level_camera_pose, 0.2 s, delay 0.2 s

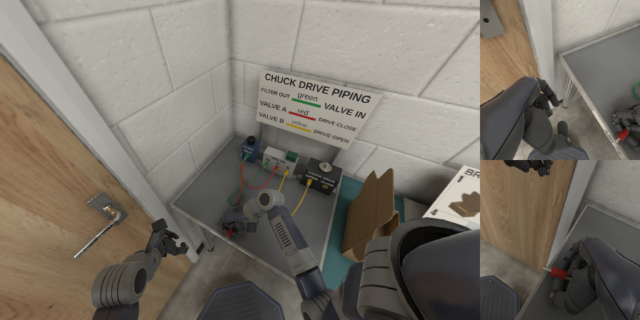R -42 679 231, -15 93 -34, -93 -1 37, 5, tips 18 31 106, 18 59 108, 7 43 74, -10 40 66, -21 39 59. L -184 582 174, 54 81 24, 73 -30 -61, 15, tips 17 -26 106, 17 -68 107, 6 -43 74, -10 -40 66, -22 -39 59. Base. Camera 675, 0 74 67, 100 0 0
R490670308485593466407499537005t500500500i500500500m500500500r500500500l500500500 L454646294554581524573470439015t500500500i500500500m500500500r500500500l500500500 B500500500

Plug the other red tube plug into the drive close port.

R490671308486593465407500537000t502518490i504483488m500500497r500500497l500500498
